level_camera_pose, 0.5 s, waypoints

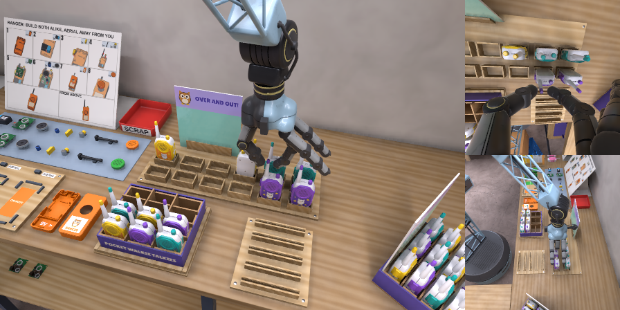R 100 508 547, 10 99 -3, 97 -11 -24, 18, tips 0 -22 175, 30 125 157, 0 19 178, -30 125 157. Camera 650, 2 67 74, 100 -3 0
R525627387510599497597489476018t500500500i500500500m500500500r500500500

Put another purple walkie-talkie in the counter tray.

R524627387511599497596489476007t500505500i500499501m500493500r500500501
